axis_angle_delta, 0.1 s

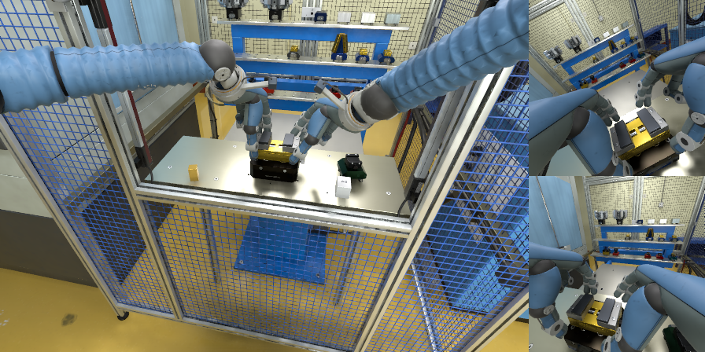R 842 64 1032, 4 53 -85, 100 0 4, 107, tips 27 9 198, 42 142 200, 11 142 199, -18 65 106. L 844 187 1032, 2 -10 -99, -100 0 -2, 107, tips 26 -9 198, 42 -141 200, 12 -141 200, -18 -65 106. Camera 111 20 1466, 78 16 -61, 20 -98 0

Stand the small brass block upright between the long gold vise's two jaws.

right position: -1.5 -3.7 2.8; rotation: -0.64 -0.77 -0.05 5.3; gripper: 10.8; thumb: 0.0 -0.1 0.0; index: 0.0 0.0 0.0; middle: 0.0 -0.1 0.0; ring: 0.0 0.0 0.0
left position: -0.3 4.7 1.9; rotation: 0.57 -0.82 0.00 7.6; gripper: 10.8; thumb: 0.0 0.1 0.0; index: 0.0 -0.1 0.0; middle: 0.0 -0.1 0.0; ring: 0.0 0.0 0.0
